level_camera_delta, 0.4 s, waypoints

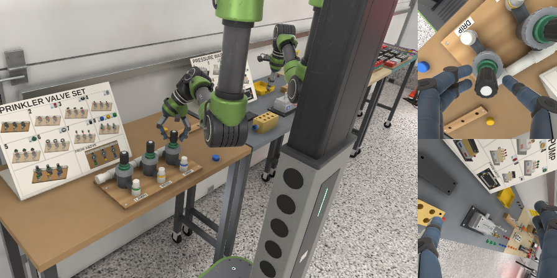R 332 531 1570, -8 71 70, -8 -71 70, 126, tips 0 -75 146, 12 74 147, -12 74 147. L -61 663 1132, 1 100 0, -100 1 -10, 43, tips 0 30 145, 12 -29 146, -12 -29 146. Camera 792, 5 50 86, 99 -11 0

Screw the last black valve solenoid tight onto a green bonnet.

R500500500i500500500m500500500 L499499500498431500499t500499500i500501500m500500500
